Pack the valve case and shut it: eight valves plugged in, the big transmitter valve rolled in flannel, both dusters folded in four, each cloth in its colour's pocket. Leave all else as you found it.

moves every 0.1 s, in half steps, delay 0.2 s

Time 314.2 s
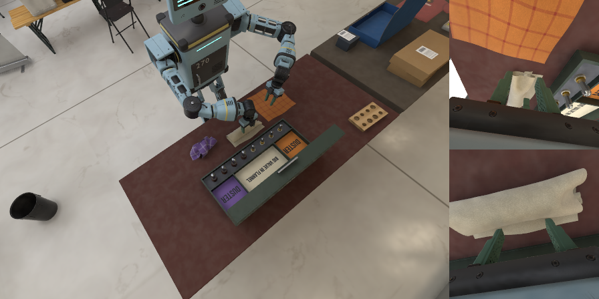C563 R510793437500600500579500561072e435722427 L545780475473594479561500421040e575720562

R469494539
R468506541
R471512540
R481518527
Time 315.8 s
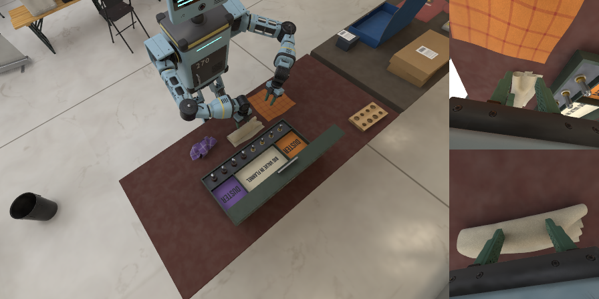C563 R503796446500600500579500561072e431725426 L545780475473594479561500421040e575720562

R516496480
R516498480
R514500480
R514502480
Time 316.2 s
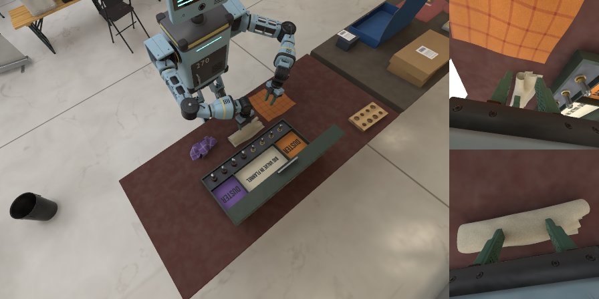C563 R507795442500600500579500561072e433723427 L545780475473594479561500421040e575720562

R514502480
R514502480
R514502478
R516502478
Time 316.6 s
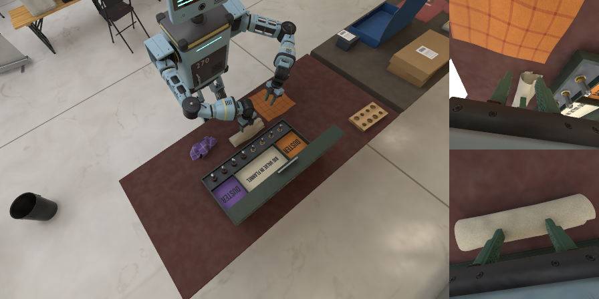C563 R510795438500600501579500561072e435723427 L545780475473594479561500421040e575720562

R516502480
R513502482
R513502482
R516502480
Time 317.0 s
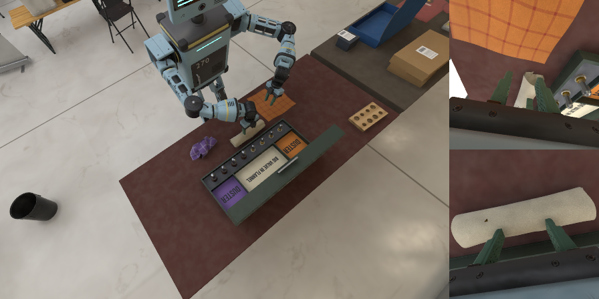C563 R513795433500600501579500561072e438723429 L545780475473594479561500421040e575720562

R516504480
R514506480
R513508482
R514510480
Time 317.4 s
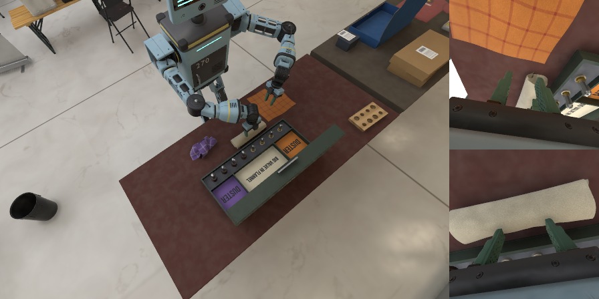C563 R516795429500600501579500561072e441723431 L545780475473594479561500421040e575720562

R515510482
R510504490
hold
hold
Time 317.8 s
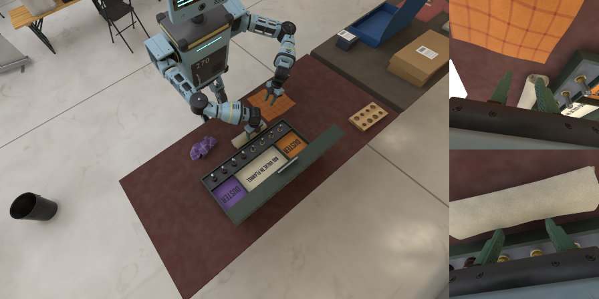C563 R519797426500600501579500561072e445723434 L545780475473594480561500421040e575720562

hold
hold
hold
hold
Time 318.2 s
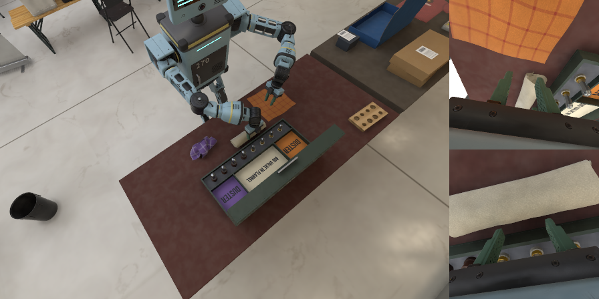C563 R519797425500600500579500561072e445723435 L545780475473594479561500421040e575720562

hold
R500490500
R500480502
R492472509
R485470518
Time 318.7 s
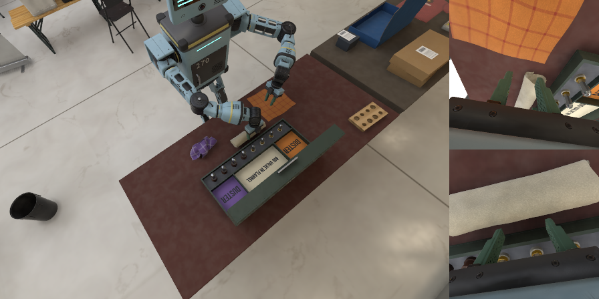C563 R519797426500600500579500561072e445723434 L545780475473594479561500421040e575720562

R477478526
R473492536
R471500540
R471504540
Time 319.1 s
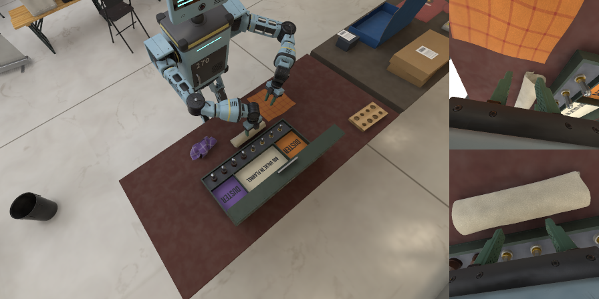C563 R516791429500600500579500561072e441720430 L545780475473594479561500421040e575720562

R471510538
R476514534
R484518520
R497520506500500500500
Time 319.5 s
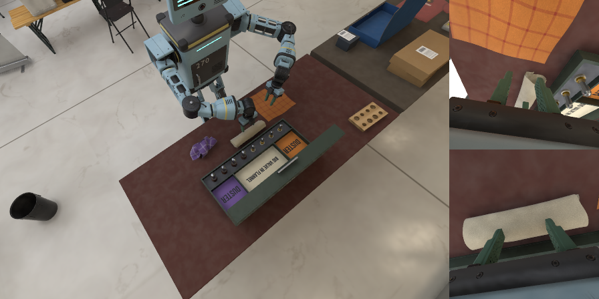C563 R510792438500600500579500561072e435721427 L545780475473594479561500421040e575720562

R502518498
R505514497
R503510496
R500506500
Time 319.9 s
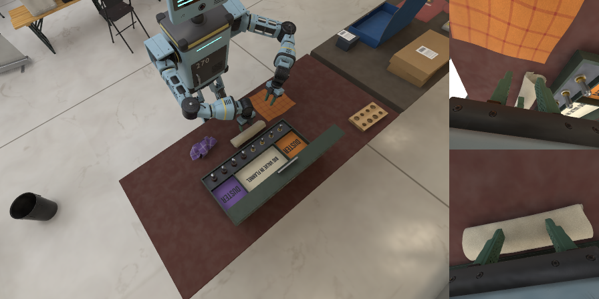C563 R508795440500600500579500561072e434723427 L545780475473594479561500421040e575720562

R500504500
hold
R503498494
R508496489
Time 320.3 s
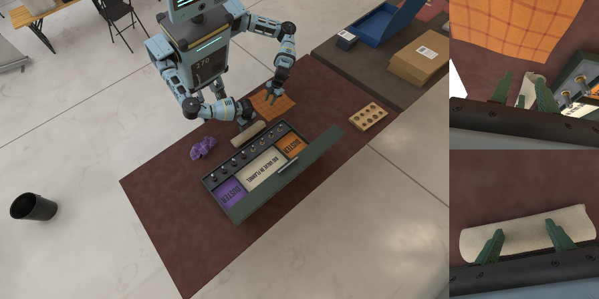C563 R509797440500600500579500561072e434724427 L545780475473594479561500421040e575720562

R510494488
R508494489
R508496487
R510498490
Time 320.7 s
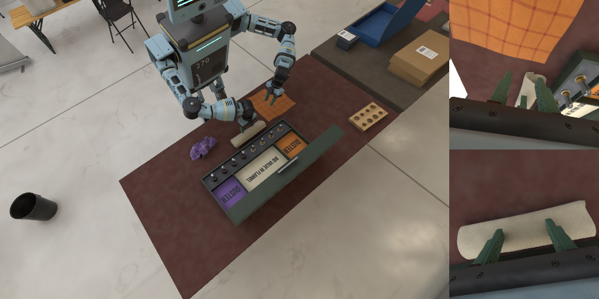C563 R510796438500600500579500561072e436723428 L545780475473594479561500421040e575720562

R510498490
R510498488
R508498487
R508500487
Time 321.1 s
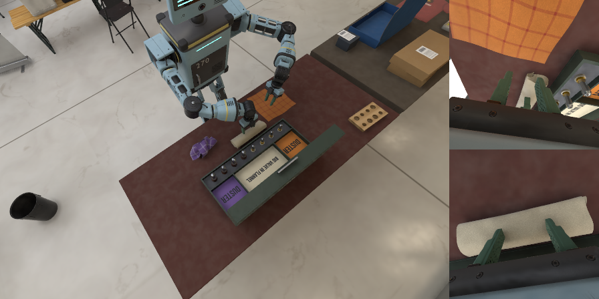C563 R512796436500600500579500561072e437723429 L545780475473594479561500421040e575720562

R508500487
R508500487
R510502488
R510502490
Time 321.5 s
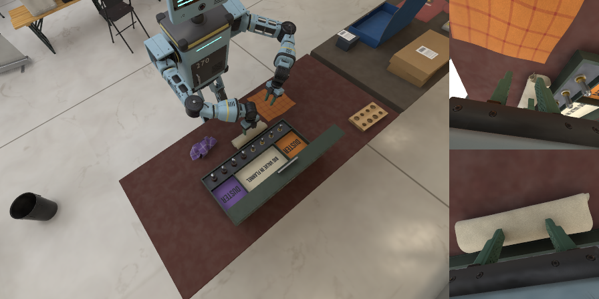C563 R514795433500600500579500561072e439723430 L545780475473594479561500421040e575720562

R505502493
hold
hold
hold
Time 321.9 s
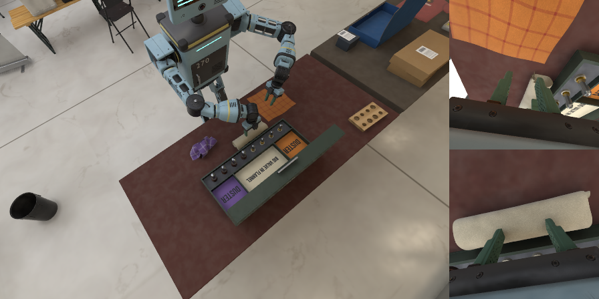C563 R515795431500600500579500561072e440723431 L545780475473594479561500421040e575720562

R500492500
R500482500
R500474500500504500500
R498476500500510498500
R498484502501520496500
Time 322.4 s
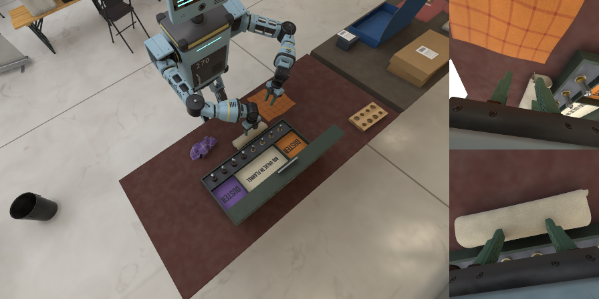C563 R516793431500600500579500561072e440722430 L545780475473594480561500421040e575720562

R498494502501530496500
R498498502501532496500
R496500501501532496500
R493500503501532496500
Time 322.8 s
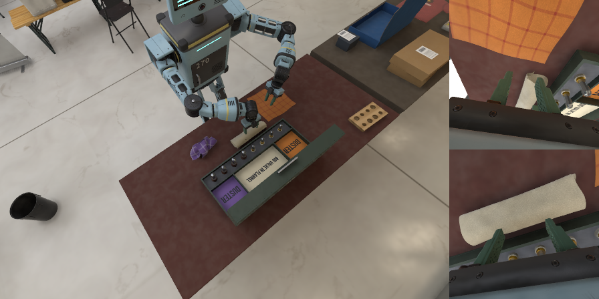C563 R515790431502600500587498549072e438720428 L545780475473594479561500421040e575720562

R493500505501532496500
R493498503501532496500
R493500503501532496500
R493500503501532494500
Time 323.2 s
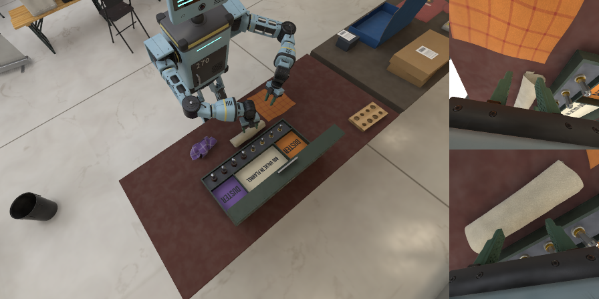C563 R514789431505600500596495527072e435721427 L545780475473594479561500421040e575720562

R491500505501532494500
R491498503501534496500
R493500503501532496500
R494502501501532496500
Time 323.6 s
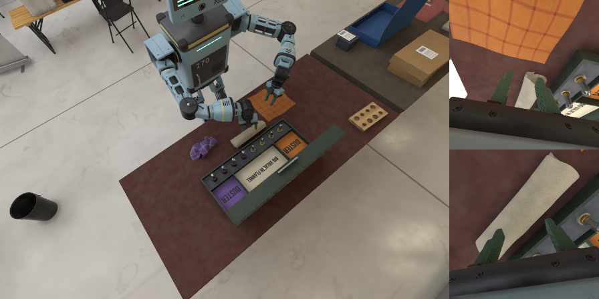C563 R512789432509600498600491499072e431722425 L545780475473594479561500421040e575720562

R494502501501532496500
R496500501501532496500
R498500500501532496500
R500500500499532496500
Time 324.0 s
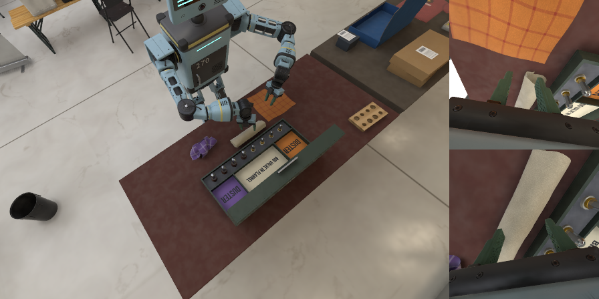C563 R511789432511599497597488478072e429723424 L545780475473594479561500421040e575720562

R500500498497532493500
R500500498495532493500
R500502498495532495500
R500504498495532495500
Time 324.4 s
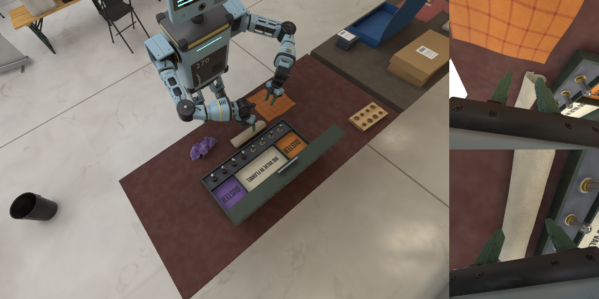C563 R511789432514599493588484455072e428724424 L545780475473594479561500421040e575720562

R500506498495530493500
R500506498495530493500
R501506496497530495500
R502504498497526495500
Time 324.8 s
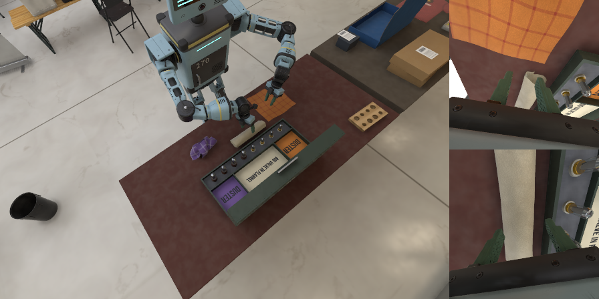C563 R511790432516598486574479437072e427726424 L545780475473594479561500421040e575720562

R500502498497518495500
R500502500498510498500
hold
hold
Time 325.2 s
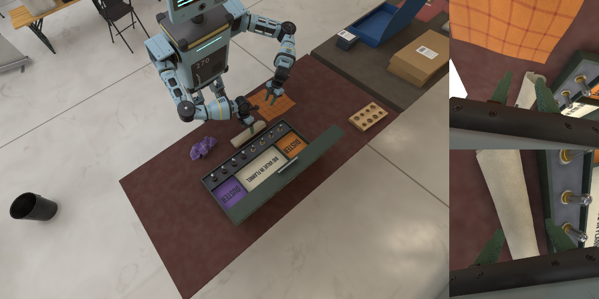C563 R511791431516597480560474424072e428727425 L545780475473594479561500421040e575720562

hold
R495510505505500505505
R492522509509500508500
R494532509509498508496
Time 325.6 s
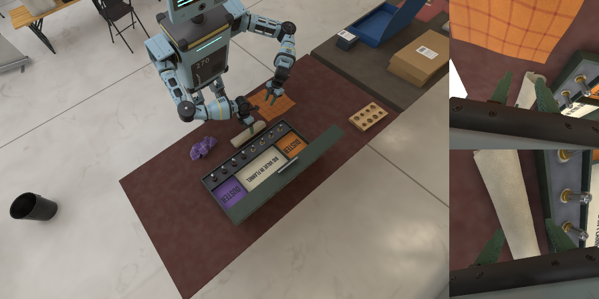C563 R511791431516597480559475423072e428727425 L545780475473594479561500421040e575720562

R497534506507498505500
R500534502506500503500
R500532500
R503530496
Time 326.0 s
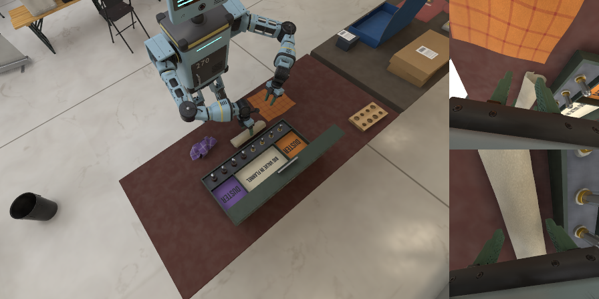C563 R510798433511598486561482422073e429730427 L545780475473594479561500421040e575720562

R505528495
R505524495
R505516493498500500503
R506506491
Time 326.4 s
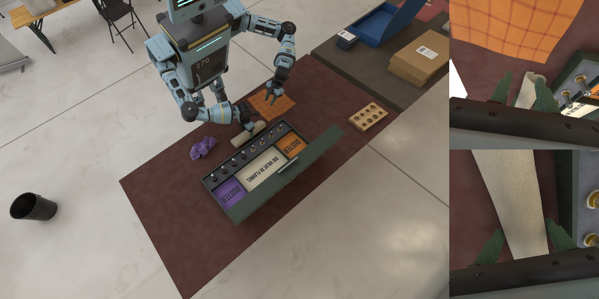C563 R511805432510599487560483422073e430733429 L545780475473594479561500421040e575720562

R505500493500500500495
R506496491
R508496491
R507496493500500500496
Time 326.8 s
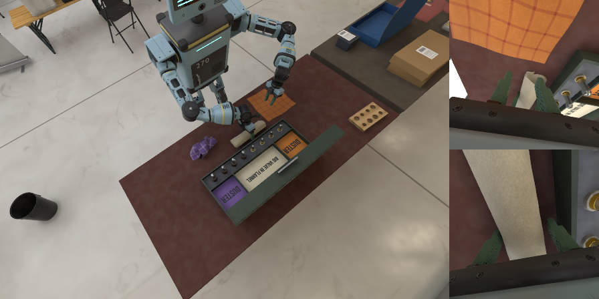C563 R512806431510599487560483422071e431734430 L545780475473594479561500421040e575720562

R505496495500500500495
R505496493
R506496491
R505496493
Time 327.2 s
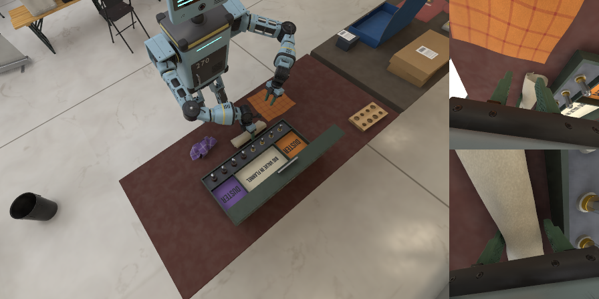C563 R513805429510599486560483422066e432733430 L545780475473594479561500421040e575720562

R505496493
hold
R500500498500500500503
hold
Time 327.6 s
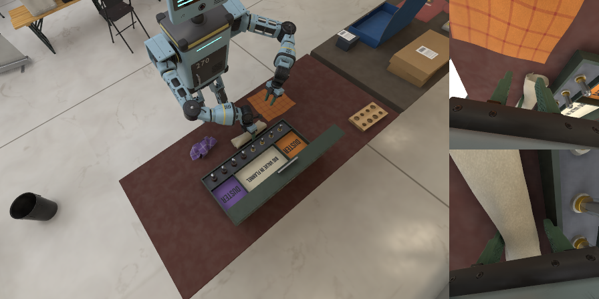C563 R514804427510599487560483422066e433732430 L545780475473594479561500421040e575720562

R500500500500500500495
hold
hold
hold
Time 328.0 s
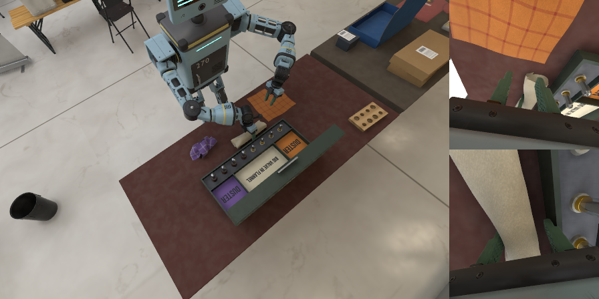C563 R514804427510599487560483422064e433732430 L545780475473594479561500421040e575720562

hold
hold
hold
hold
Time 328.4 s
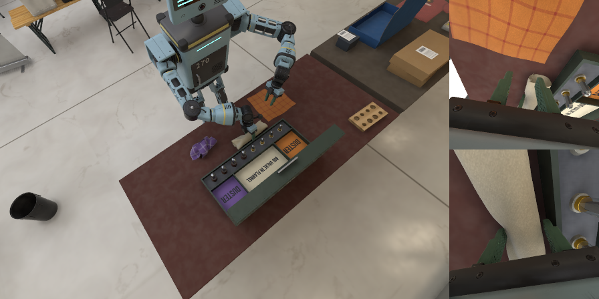C563 R514804427510599487560483422064e433732430 L545780475473594479561500421040e575720562

R500502500500500500496
R498504502
R498504502500500500494
R498502502
hold
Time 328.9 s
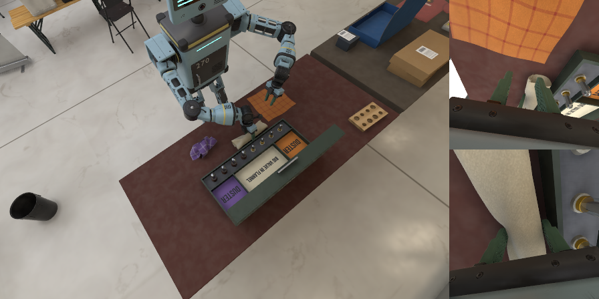C563 R514804428510599487560483422056e433732430 L545780475473594479561500421040e575720562

hold
R500502500
hold
hold
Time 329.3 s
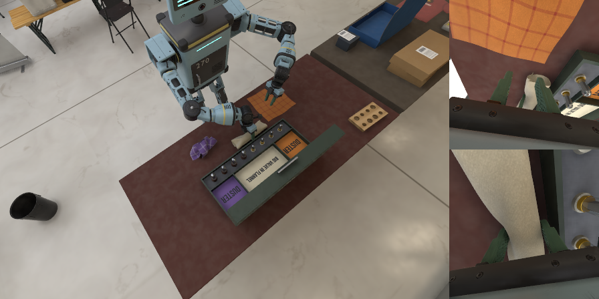C563 R514805428510599487560483422056e433733430 L545780475473594479561500421040e575720562

R500500500500500500495
hold
R500500500500500500495
hold
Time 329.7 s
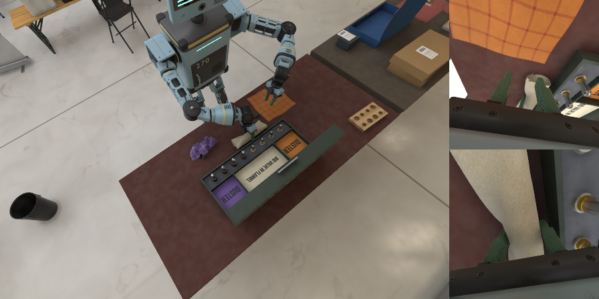C563 R514805428510599487560483422052e433733430 L545780475473594479561500421040e575720562

R500500500500500500495
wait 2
R497494504
R495486505
R497476504
R497468504
R496460499
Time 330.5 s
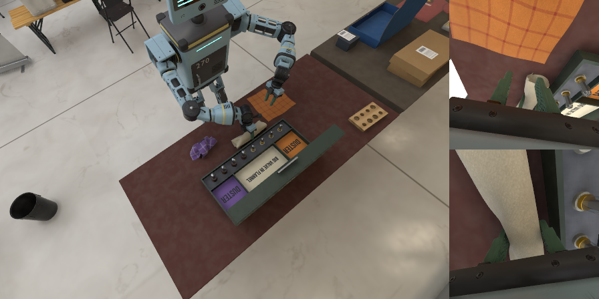C563 R513803428510599487560483422052e432732430 L545780475473594479561500421040e575720562

R497454493
R495452481
R493450470
R490450464
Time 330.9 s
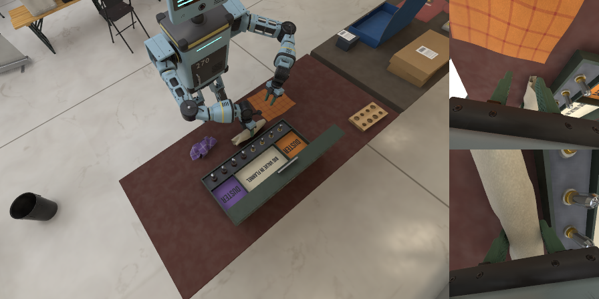C563 R512794428510599487560483422052e431728427 L545780475473594479561500421040e575720562

R490452462
R489452457
R490452452502500500500
R493456446
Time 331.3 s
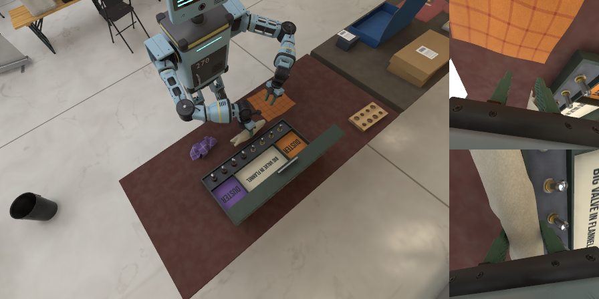C563 R510782418510599487560483422052e428721423 L545780475473594479561500421040e575720562

R496458440502500502500
R497462438
R497464438502500502500
R496476451
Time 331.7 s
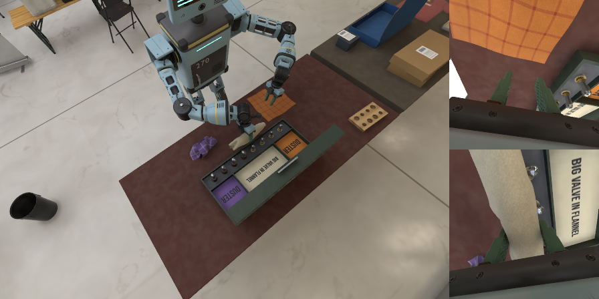C563 R509774407509599488560485422052e427717422 L545780475473594479561500421040e575720562

R498482463
R499492482
hold
R500498500
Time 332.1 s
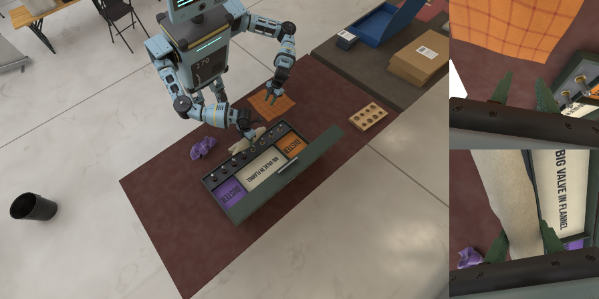C563 R508770398508599489561486422052e429713422 L545780475473594480561500421040e575720562

R500498500
hold
hold
hold
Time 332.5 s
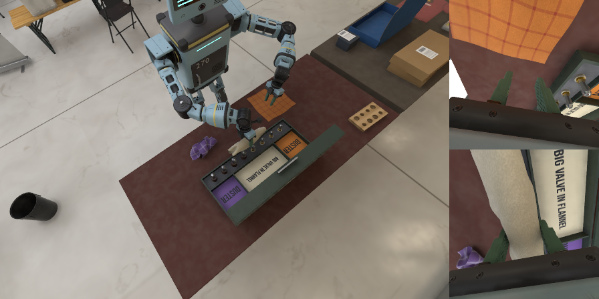C563 R508769397508599489561486422052e429713421 L545780475473594479561500421040e575720562

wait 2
L505496493495500505500
L513490484492500511500
L520482477487500516500
L524478470484500522500
L526476466482500523500
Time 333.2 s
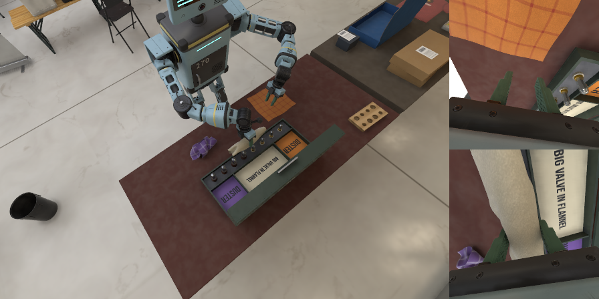C563 R508769397508599489561486422052e429713422 L547779474469592477561500421040e575720562

L527476464482500523500e497506495
L526476466482500523500
L526474466482500523500
R500500500502500500500 L526476466482500523500
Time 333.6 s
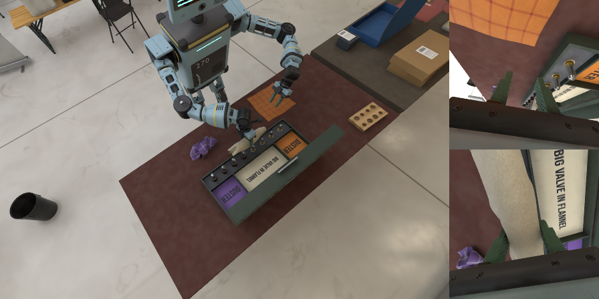C563 R508769397508599489561486422052e429713422 L553773466453581464561500421040e574722562

L526474468482498523500
L521480475486498520500
L516484480489500514500
hold
